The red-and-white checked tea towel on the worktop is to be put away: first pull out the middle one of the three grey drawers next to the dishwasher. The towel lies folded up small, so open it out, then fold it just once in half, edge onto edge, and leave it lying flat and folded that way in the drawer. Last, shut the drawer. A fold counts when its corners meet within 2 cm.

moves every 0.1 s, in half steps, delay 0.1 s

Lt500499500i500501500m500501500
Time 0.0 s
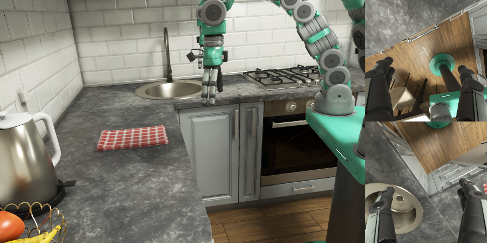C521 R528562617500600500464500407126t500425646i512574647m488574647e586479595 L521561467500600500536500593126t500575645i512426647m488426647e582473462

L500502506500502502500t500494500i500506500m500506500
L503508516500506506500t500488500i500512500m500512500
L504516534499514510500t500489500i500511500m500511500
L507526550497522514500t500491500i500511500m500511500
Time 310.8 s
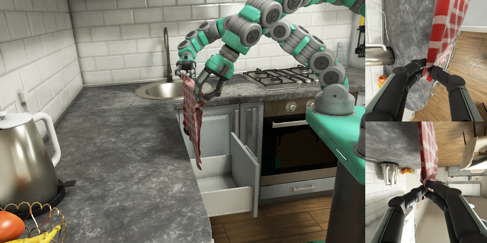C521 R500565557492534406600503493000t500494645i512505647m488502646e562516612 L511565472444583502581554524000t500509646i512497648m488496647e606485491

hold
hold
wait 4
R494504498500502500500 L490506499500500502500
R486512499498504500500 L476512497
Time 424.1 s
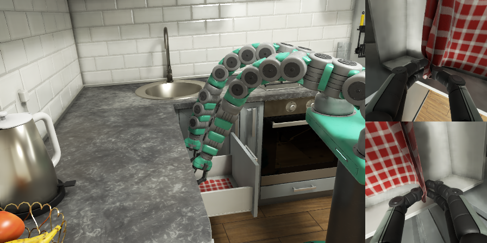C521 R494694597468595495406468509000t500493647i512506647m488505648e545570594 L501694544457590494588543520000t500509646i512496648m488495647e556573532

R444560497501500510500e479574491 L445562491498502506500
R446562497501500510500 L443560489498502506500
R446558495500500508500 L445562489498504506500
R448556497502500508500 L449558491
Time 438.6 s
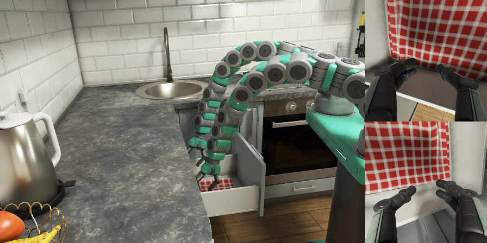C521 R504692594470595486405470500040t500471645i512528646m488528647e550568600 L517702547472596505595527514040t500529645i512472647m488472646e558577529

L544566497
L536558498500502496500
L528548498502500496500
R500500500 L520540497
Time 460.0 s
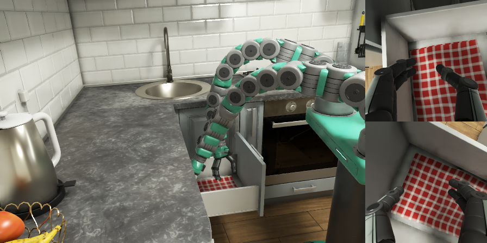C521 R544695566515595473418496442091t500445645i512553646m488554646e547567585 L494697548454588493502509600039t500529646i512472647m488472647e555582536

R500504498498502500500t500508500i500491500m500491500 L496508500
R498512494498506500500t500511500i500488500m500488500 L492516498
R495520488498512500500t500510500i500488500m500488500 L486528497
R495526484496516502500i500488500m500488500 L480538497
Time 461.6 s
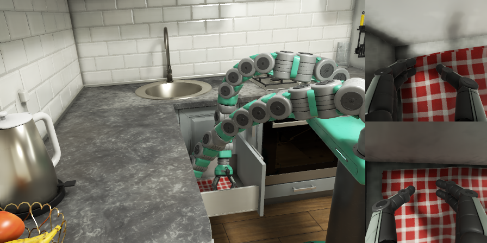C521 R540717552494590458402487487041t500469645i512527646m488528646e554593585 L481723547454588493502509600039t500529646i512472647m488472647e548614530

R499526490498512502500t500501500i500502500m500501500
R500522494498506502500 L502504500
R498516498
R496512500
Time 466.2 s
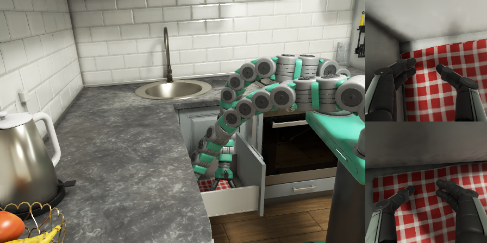C521 R538719552490589456401485494043t500468646i512528646m488528646e555595584 L487717548454588493502509600040t500529645i512472647m488472647e551604534

R487468515t500502500 L512498501
R491476511
R492484506
hold
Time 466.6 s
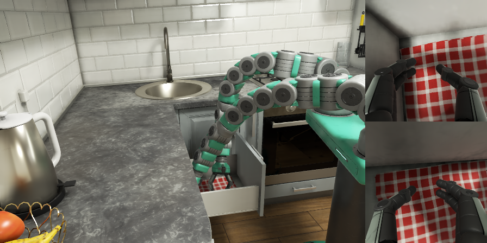C521 R535713554490589457401486494040t500471645i512528646m488528646e554588589 L489716548454588493502509600040t500529645i512472647m488472647e553603536

L502500500
hold
hold
R500494502 L502490500
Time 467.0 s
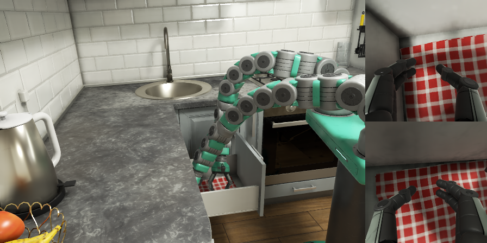C521 R535712555490589456401486494040t500471645i512528646m488528646e554588589 L490716548454588493502509600040t500529645i512472647m488472647e553602536

R498486506 L506478502
R497478510 L512462503
R495470512 L516448501
R495466516 L520438501
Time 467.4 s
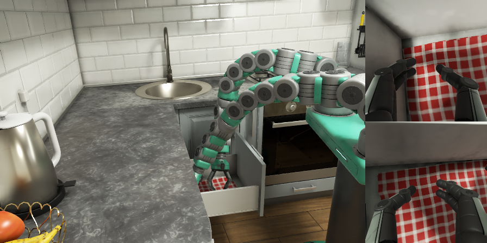C521 R534708556490589456401486494040t500471645i512528646m488528646e554585591 L491710548454588493502509600040t500529645i512472647m488472647e554597537

R495464518 L522434503
R493468516 L520436503
R493472512 L520440503
R496484508 L516456501
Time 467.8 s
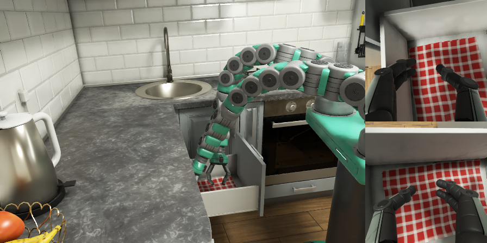C521 R533701560490589456401485494040t500471645i512528646m488528646e554577596 L496695549454588493502509600040t500529645i512472647m488472647e557580537

R500492502 L510470501
L504486498
L502496498
hold
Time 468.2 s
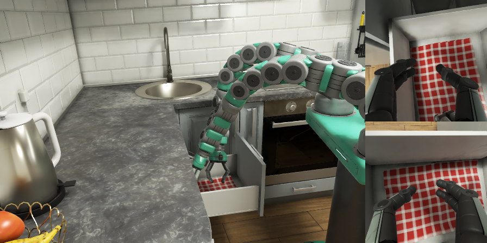C521 R533699560490589456401486494040t500471645i512528646m488528646e554576597 L498691549454588493502509600040t500529645i512472647m488472647e558575536

hold
hold
R500508500498500500500
R502518498496502500500
R502532496492502498500
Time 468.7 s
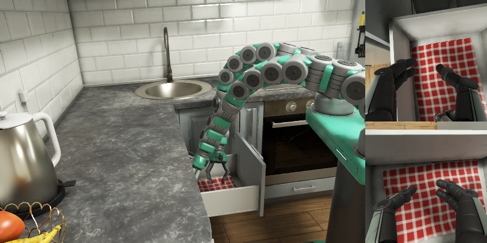C521 R533701560490589455401486494040t500471645i512528646m488528646e554577597 L498691549454588493502509600040t500529645i512472647m488472647e558575536

R502542494488500499500
R502550496486500501500
R506554492486500501500
R502550496488502501500
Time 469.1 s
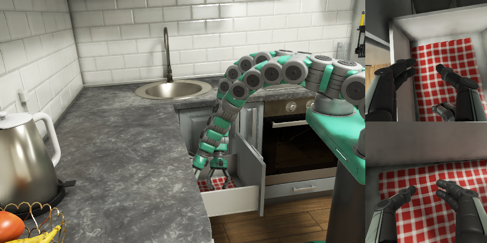C521 R534710558491585448401486496040t500471645i512528646m488528646e554587597 L498691549454588493502509600040t500529645i512472647m488472647e558575536

R504546494488502501500
R502536496490502501500
R500524496492500500500
R502512498
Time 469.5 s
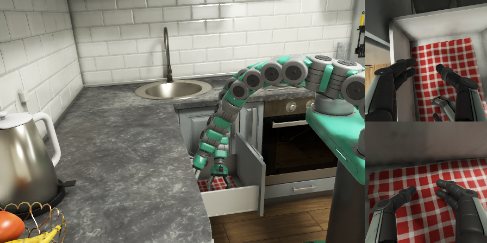C521 R534719557490580441401486497040t500471645i512528646m488528646e554600595 L498691549454588493502509600040t500529645i512472647m488472647e558575537

R500502498
hold
hold
R498498504502500500500t500497500i500503500m500503500 L496506500
R495498510504498500500t500491500i500508500m500509500 L492514498
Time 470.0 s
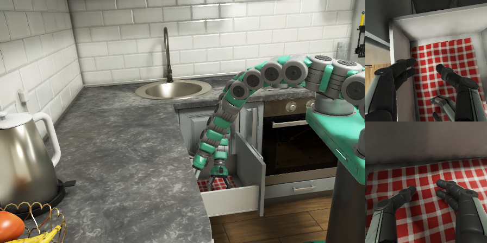C521 R534720557490580440401486497040t500471645i512528646m488528646e554602594 L498691549454588493502509600040t500529645i512472647m488472647e558576537

R489496519508496498500t500486500i500514500m500514500 L488522499
R485494525512494497500t500483500i500517500m500517500 L482530499
R484492531514494497500t500482500i500518500m500518500 L476534497
R484492531516494497500t500482500i500518500m500518500 L476536495
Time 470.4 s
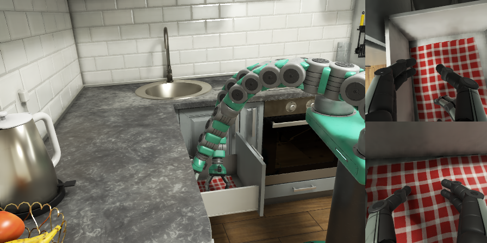C521 R532719561493583444401487494066t500458646i512541647m488541647e552600595 L495696549454589492502510600040t500529645i512472647m488472647e557581537

R484492533516492497500t500484500i500516500m500517500 L478540497
R484492531516492497500t500489500i500511500m500511500 L478540497
R484492531514494495500 L476536499
R484494531514494495500 L476538497
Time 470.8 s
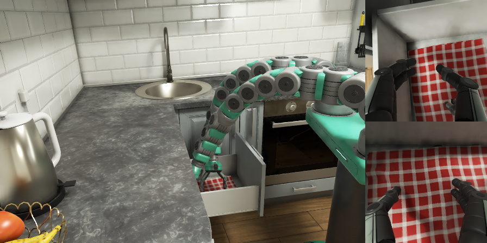C521 R529717568497589454401490487107t500437646i512561647m488561647e549595594 L490704548454589492502510600040t500529645i512472647m488472647e553590536

R486494531516492497500 L480540495
R486492531516492497500 L478538495
R484494529514494497500 L476538497
R484498527514496497500t500501500 L480540497
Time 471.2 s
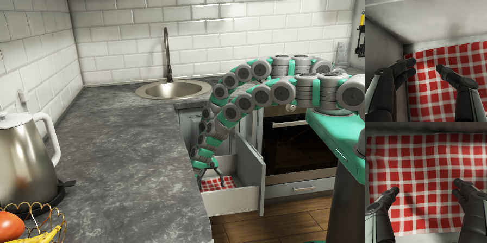C521 R525716575502593464402495481111t500435646i512563647m488563647e546592593 L485712547454588492502510600040t500529645i512472647m488472647e550600534

R483502525512496499500 L480534499
R481504521512498501500 L484532499
R479508519512500501500 L492528494
R479510517510500501500 L494518500
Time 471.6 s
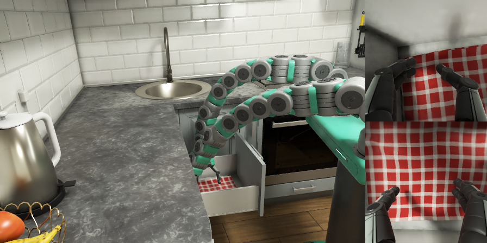C521 R522716580503596472402497479110t500436646i512563647m488563647e544591591 L482720546454589492502510600040t500529645i512472647m488472647e548610531

R479510517510500501500 L496514502
R481510517510500501500 L500514500
R483512517510500501500 L502510498
R483512517510500501500e492510494
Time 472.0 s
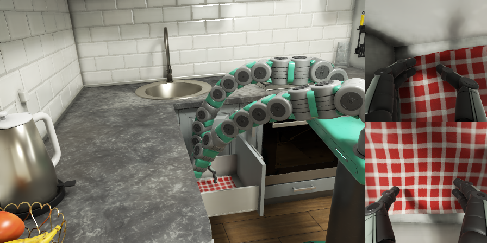C521 R517718585503598480402498478110t500436646i512563647m488563647e541594588 L481724547454588493502509600040t500529645i512472647m488472647e548615530

R485510515510500501500
R487510511
R492514506504500502500
R496514502
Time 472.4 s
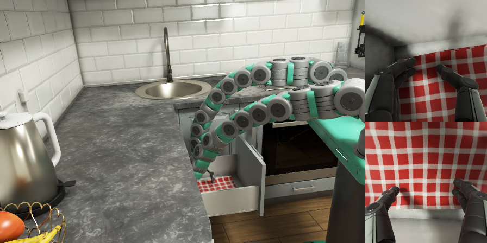C521 R514721587502599485402499478110t500436646i512563647m488563647e540596587 L481724546454588493502509600040t500529645i512472647m488472647e548615530

R500514500 L500502498
R500514500 Lm500501500
R502512500
R502508498 L500502500
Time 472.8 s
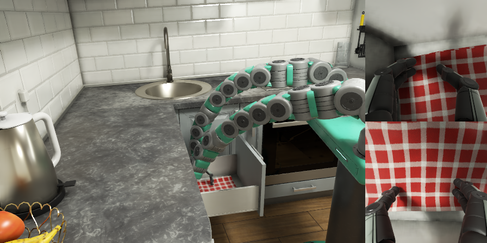C521 R513724588501599486402498478110t500436646i512563647m488563647e540599587 L481724546454588493502509600040t500529645i512472647m488472647e548614530

hold
hold
R502502500
R502502502 L502502502
R504502504 L502502506
